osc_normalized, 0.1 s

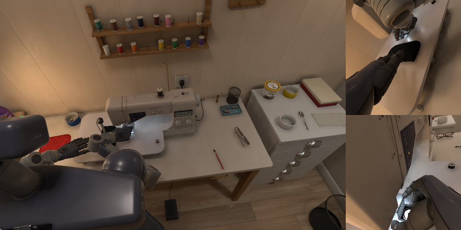R 523 -112 842, 74 2 -67, 3 -100 0, 33, tips 15 13 124, 15 80 126, 7 43 74, -10 40 66, -21 39 60. L 364 124 842, 15 -7 -99, -70 70 -15, 29, tips 56 -104 74, 27 -144 97, 4 -153 101, -18 -145 98, -40 -123 85. Base. Camera -173 -343 1749, 64 -5 -77, -12 -99 -4

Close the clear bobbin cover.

[0.000, 0.000, 0.000, 0.000, 0.000, 0.000, 0.35, 0.000, 0.016, 0.000, 0.000, -0.016, 0.000, 0.000, 0.000, 0.000, 0.000, 0.000, 0.000, 0.000, 0.000, 0.000, 0.000, 0.000, 0.000, 0.000, 0.000, 0.000, 0.39, 0.000, 0.000, 0.000, 0.000, 0.000, 0.000, 0.000, 0.000, 0.000, 0.000, 0.000, 0.000, 0.000, 0.000, 0.000, 0.000, 0.000, 0.000]
